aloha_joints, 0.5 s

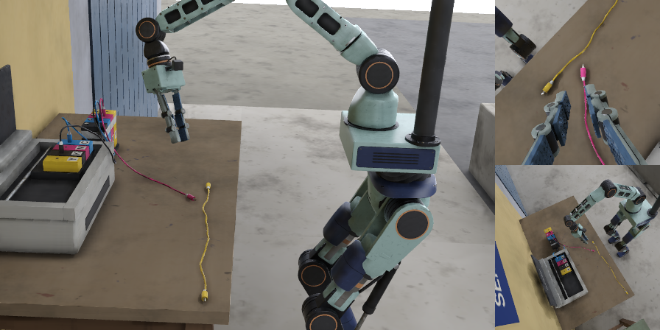R joints 4 47 4 74 17 79 28, 549 86 158, -31 35 -89, 58 81 12, 24. Torso joints 356. Base. Camera 370 1741 737, 0 -93 -37, -100 -1 4
[0.064, 0.815, 0.076, 1.285, 0.304, 1.382, 0.486, 0.17, 0.356, 0.000, 0.000, 0.000]

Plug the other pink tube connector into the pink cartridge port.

[0.064, 1.038, 0.117, 1.170, 0.433, 1.519, 0.625, 0.17, 0.356, 0.000, 0.000, 0.000]
